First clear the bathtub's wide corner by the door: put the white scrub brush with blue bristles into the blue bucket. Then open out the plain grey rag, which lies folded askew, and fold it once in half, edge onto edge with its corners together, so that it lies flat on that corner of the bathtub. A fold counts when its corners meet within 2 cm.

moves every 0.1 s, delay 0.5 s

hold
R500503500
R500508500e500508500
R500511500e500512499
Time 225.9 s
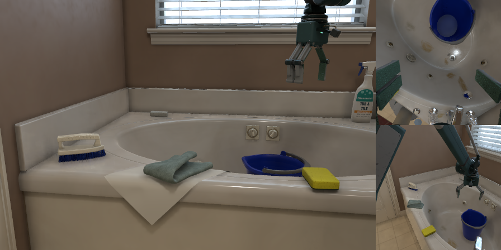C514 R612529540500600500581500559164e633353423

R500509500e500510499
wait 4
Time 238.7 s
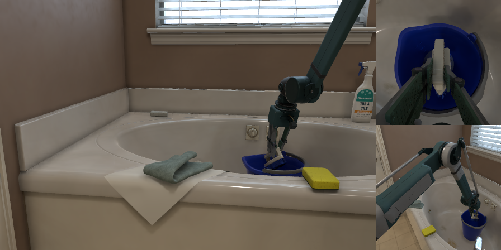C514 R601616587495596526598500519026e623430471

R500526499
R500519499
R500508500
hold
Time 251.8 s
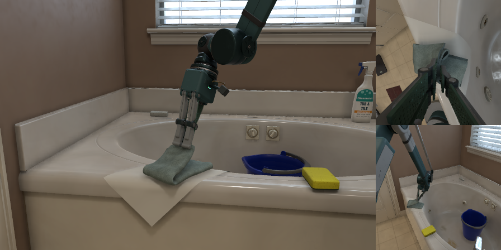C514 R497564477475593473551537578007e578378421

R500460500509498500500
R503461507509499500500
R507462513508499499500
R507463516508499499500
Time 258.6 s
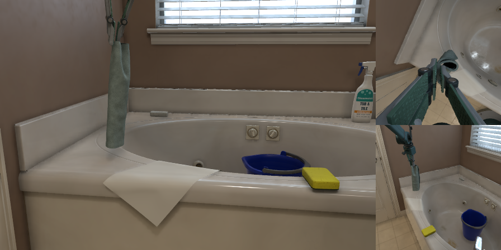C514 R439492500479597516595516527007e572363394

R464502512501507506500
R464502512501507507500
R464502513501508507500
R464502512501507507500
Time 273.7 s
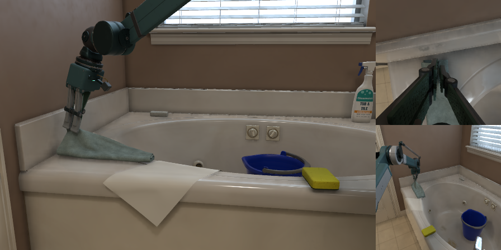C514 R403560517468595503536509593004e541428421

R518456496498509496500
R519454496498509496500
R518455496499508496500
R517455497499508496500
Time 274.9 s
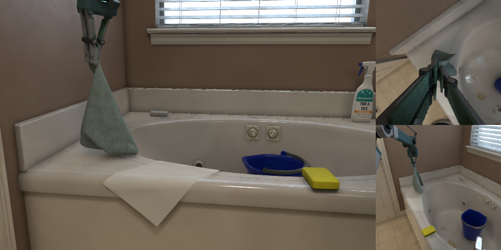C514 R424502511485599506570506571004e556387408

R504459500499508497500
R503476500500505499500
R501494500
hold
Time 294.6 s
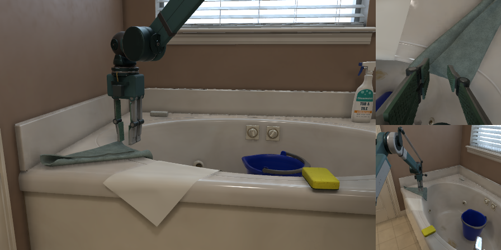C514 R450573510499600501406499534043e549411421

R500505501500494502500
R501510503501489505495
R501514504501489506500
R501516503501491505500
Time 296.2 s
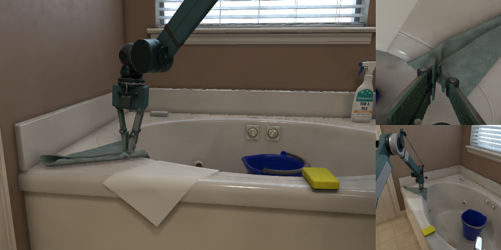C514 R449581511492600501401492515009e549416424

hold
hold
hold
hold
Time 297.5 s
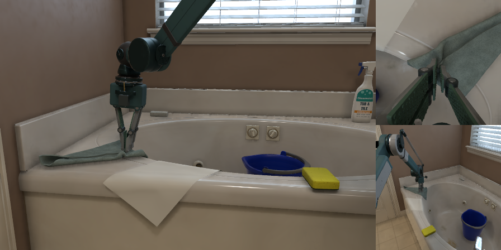C514 R447581512492600501401492515015e548417424

R500493500500500500490
R500496500500500500478
hold
hold
hold
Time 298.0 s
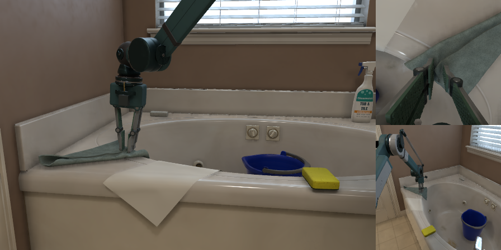C514 R447580512492600501401492515021e549416424

hold
hold
hold
R494484505501506503500
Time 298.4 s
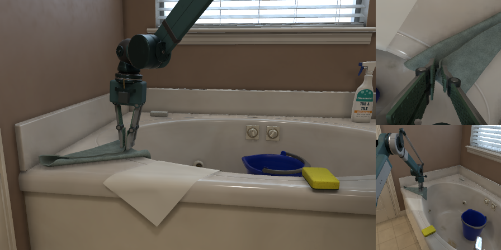C514 R447579512492600501401492515003e549415424

R488468510501513506500
R484463513501515507500
R480468516502515508500
R476473519502514508500
R473479522502513508500
R469486525503513508500
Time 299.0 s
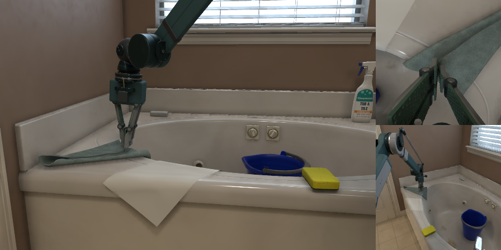C514 R446574513490599502403490521003e550411423

R467491526503513508500
R467498526503513507500
R468503526503512507500
R467509526503512508500
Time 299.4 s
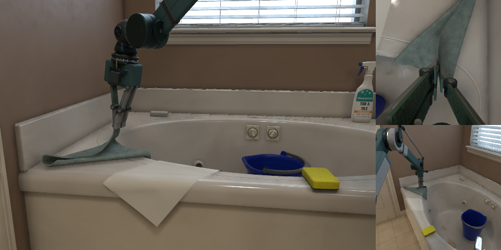C514 R436560521482598506411481542003e551410423

R468514525503513509500
R471519522504513508500
R474522520504512508500
R479523516503511507500
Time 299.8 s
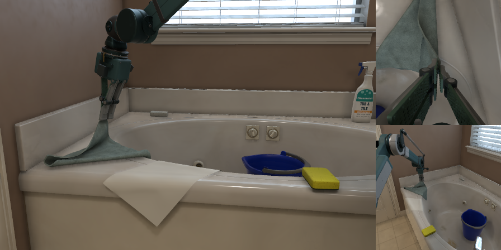C514 R422558532476596512422474557003e547422425

R484524512502509506500
R489523508502507505500
R491522506502506504500
R493521504501506503500
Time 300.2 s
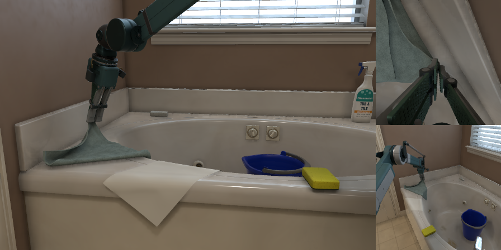C514 R409564543471594519437466570003e542440428

R495519503501506503521
R498511501
hold
hold
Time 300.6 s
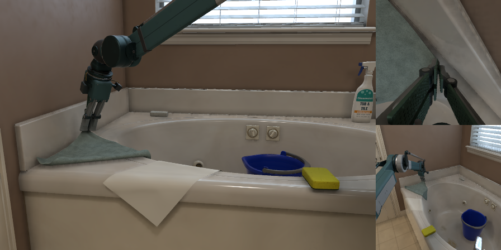C514 R403575548467591525449460576003e540452429

R499500500
hold
hold
hold
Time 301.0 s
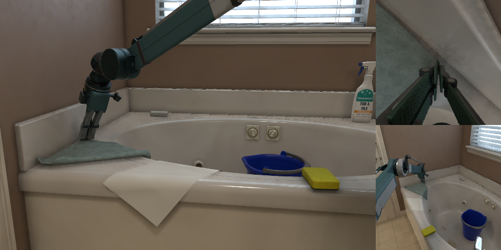C514 R401581549466590528455458579006e539456429

hold
R499489501
R500477501499501499504
R509474495497505497500
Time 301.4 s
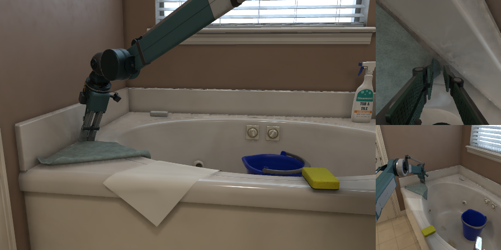C514 R401581549466590529455458579024e539456429

R518480490494509496508
R523485487492512495500
R525490486491513494505
R525491485491513493500
R526491485491513493504
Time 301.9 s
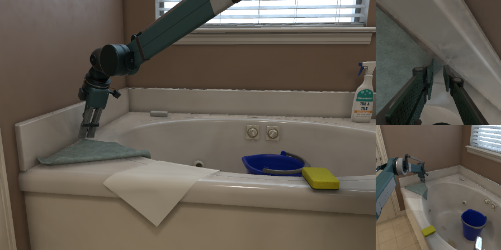C514 R402575549467590528456459580024e540450428

R525492485490513493500
R526491485490513493504
R526492485490513493500
R526491485490513493505
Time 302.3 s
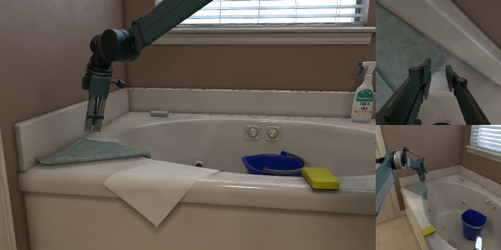C514 R412568543478595522469471591037e541440427

R525492486490513492500
R524491487491512493500
R515495492494508495500
hold
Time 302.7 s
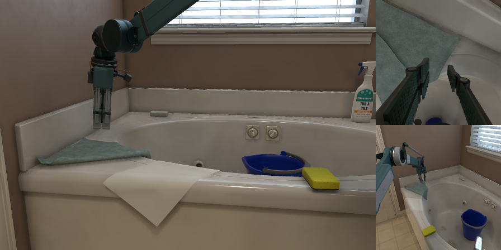C514 R423564536489599513487486598045e543433427

hold
hold
R503514499497500500495
R506527498494500500490
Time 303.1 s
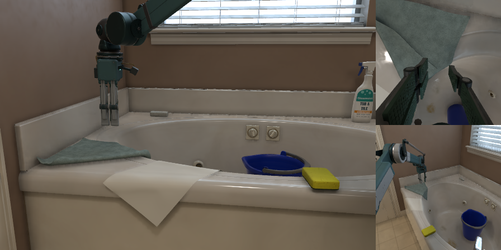C514 R433560530498600502504498600050e545429427

R507533499493500500500
R507531498494500500488
R506529499495500500500
R504525499496500500500
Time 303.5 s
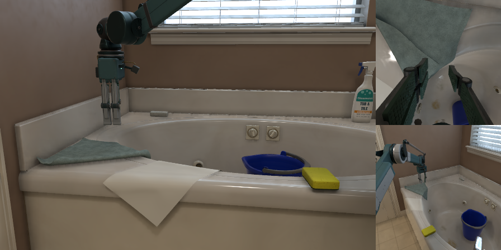C514 R434561530500600500505500600050e545433428

R502521500
R501516500500500500487
R501509497
R500503494500500500490
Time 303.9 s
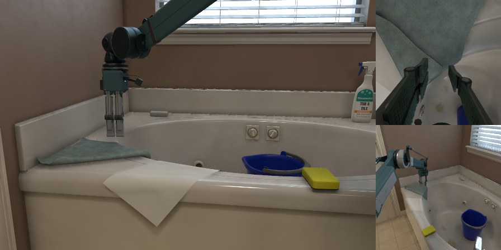C514 R437575529500600491505509599038e545445432

R499502493500500500490
R500500494500500500492
R500498495
R499497496500500499495
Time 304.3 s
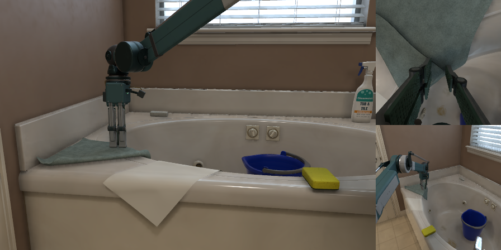C514 R438583529500599489505511599025e545449433

R499498495
R500499496
R500500498
hold
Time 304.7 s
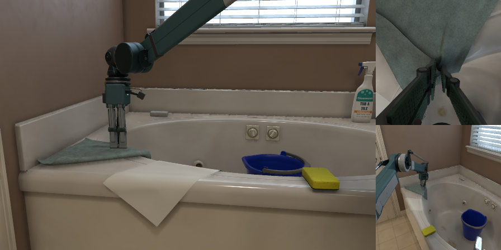C514 R438583526499599489505511599009e544446432

R500500499
hold
hold
hold
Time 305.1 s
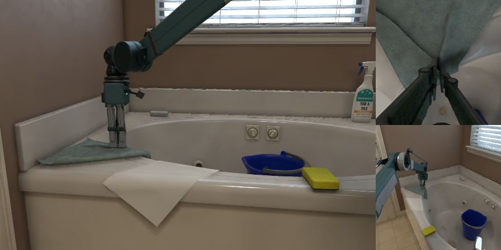C514 R438582524500599489505511599005e544445432

R500500500500500500516
hold
hold
hold
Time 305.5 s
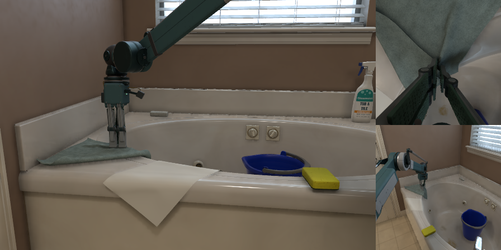C514 R438582524500599489505511599005e544445432

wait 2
R500498500
R500493500
R500493500500500500490
R500496500500500500478
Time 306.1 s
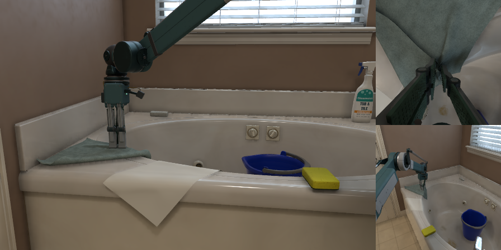C514 R438582524500599489505511599022e544445432

hold
R500500500
hold
hold
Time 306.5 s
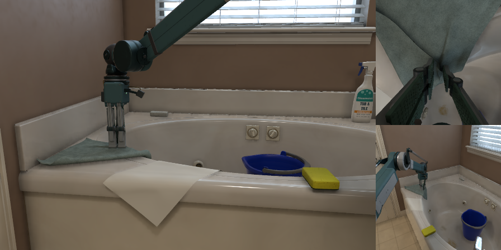C514 R438581524500599489505511599022e544443431

hold
hold
hold
hold
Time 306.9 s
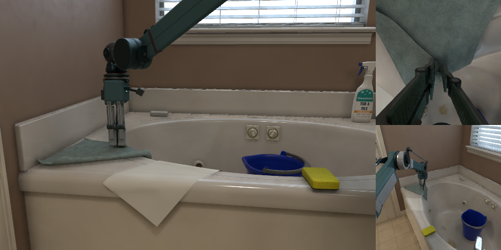C514 R438580524500599489505511599003e544443431

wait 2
R502487494503495502500
R505475488506491503500
R508469483509490503500
R509472480509489502500
R511472477509489502500
R513477472508489502500
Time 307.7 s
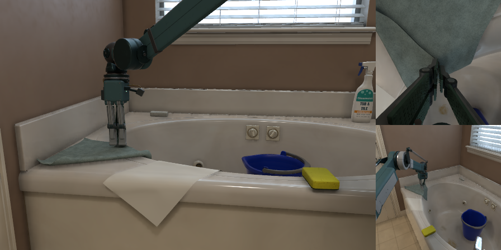C514 R438578523499600490502510599003e545439430

R514481467507489502500
R515487464507490501500
R517492464507490501500
R516498463507490501500
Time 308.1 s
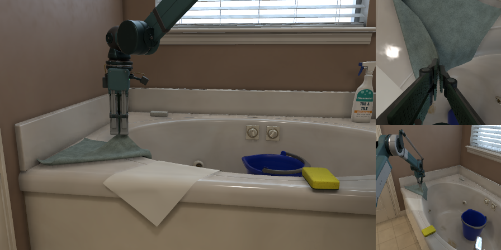C514 R442566515494600505486495599003e549411421

R517503463507490501500
R516508463507490502500
R515512465507490502500
R515518468506490501500
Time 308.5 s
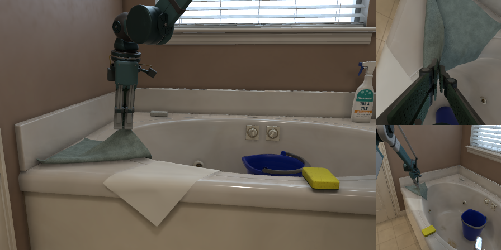C514 R449559499488598516471481594003e554390409

R513521471506491501500
R510523477505492501500
R508523483504493500500
R505522488503494500500
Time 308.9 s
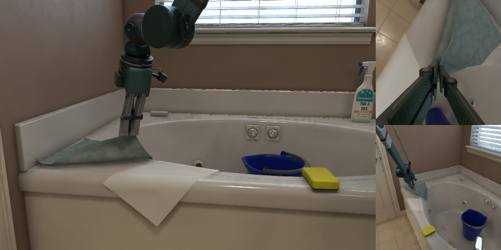C514 R456562482480594527458467584003e556380400

R504521491503495501500
R503521492503495501500
R503517493503496500521
R502509497
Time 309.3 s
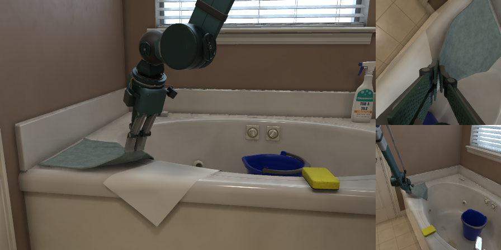C514 R461572472473591533449458575003e553382397

hold
R500500500
hold
hold
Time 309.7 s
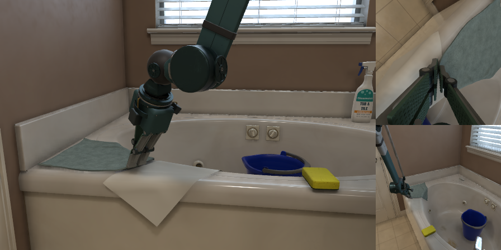C514 R462581468469588536444452568003e549387398

hold
hold
R504488496
R507477493
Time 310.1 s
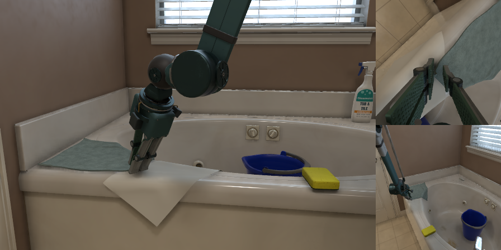C514 R462581468470588536444453568024e548388398

R502474503497505500500
R492480517494511500500
R486484527493514500500
R483488532493515500500
R481490534492516500500
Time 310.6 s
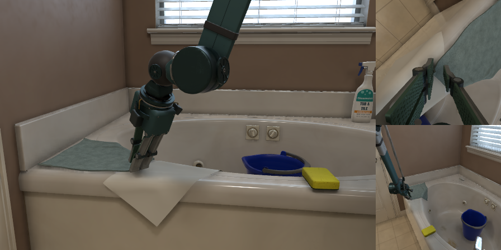C514 R464576466470588536444453568024e551383396

R481490534493516500500
R482491534493515501500
R481493534493515501500
R481494535493516502500
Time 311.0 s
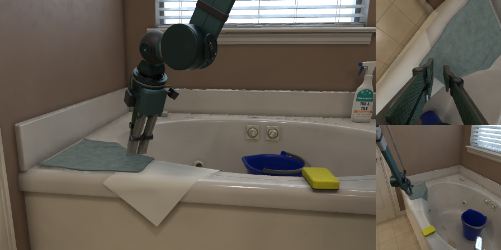C514 R459568477478592531458462583024e554381398

R480496536493516503503
R480498536494516503500
R479501536494516504506
R479504537493515505500
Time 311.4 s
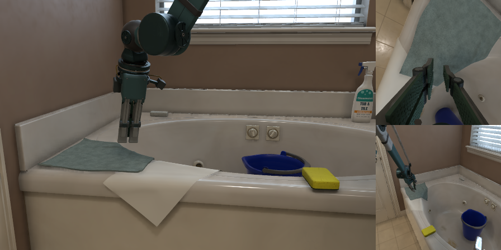C514 R451564492486596523480475595024e553388405

R479507538493515506509
R478510539494515507500
R478511539494515507504
R478512539494515508500
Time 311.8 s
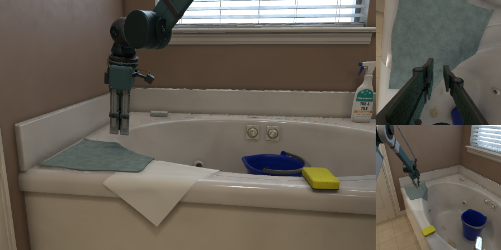C514 R442563508488598514506486599025e550400414

R478512538495515508503
R478512538495515508500
R479512536495514508500
R487508523498510506500
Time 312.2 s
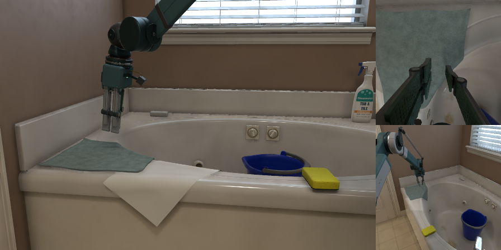C514 R432566525484599505529500596038e548419425

R495504507
R499501501502500503500
hold
R499502500
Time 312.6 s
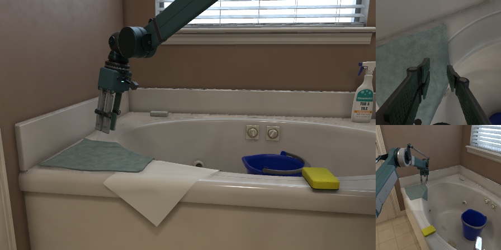C514 R424571542477597499550512586041e547444435

R498514502501500501500
R497528504501501501500
R498530503
R499522500500500501485
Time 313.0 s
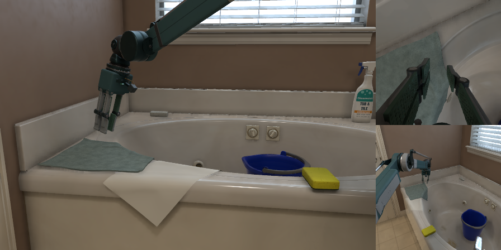C514 R422572544474597500552514584041e548446436

R498513498
R497505495500500500474
R495505493500500500500
R495504493500500500490
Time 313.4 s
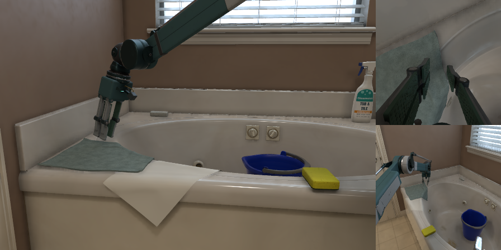C514 R421581545473596501552514584041e547453437

R497502496500500500492
R497500495500500500492
R497499495501500501492
R496500496
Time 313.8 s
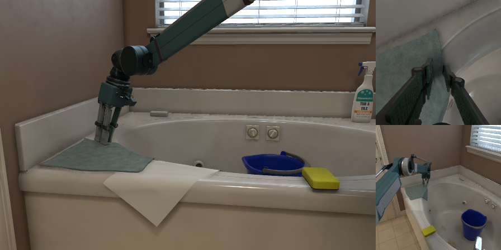C514 R420583543473596501552514584015e546454436

R498500498500500500500
hold
hold
hold
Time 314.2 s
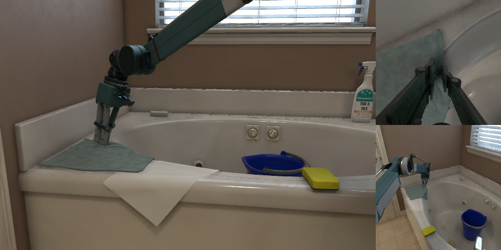C514 R419583541472596502552514584015e546452435

hold
hold
hold
R498488491505494499500
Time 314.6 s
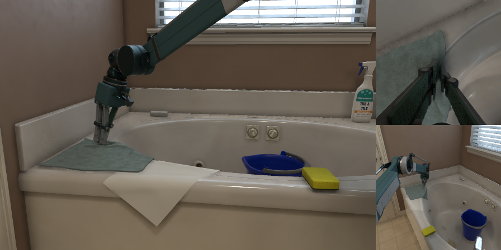C514 R419583541472596501552514584007e545452435

R496476482509489497500
R496471475511487496500
R496476473511487496500
R494479467511488496500
R493485464510489496500
R492488460509489496500
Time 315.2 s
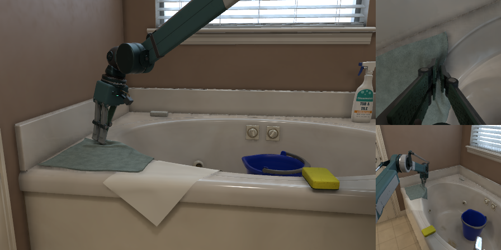C514 R418578537474596506545507589007e544443431

R493492459509490496500
R493497459508490496500
R492501459508490496500
R492505460508490496495
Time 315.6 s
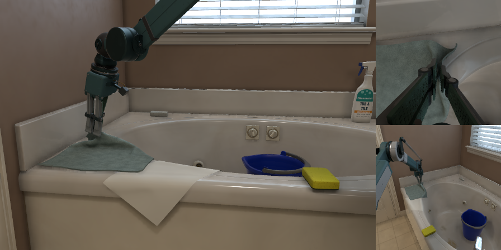C514 R415569523476596517527490596006e542423420

R493508460508489496500
R493513462509489496500
R494515464509489496500
R496517472510488496500
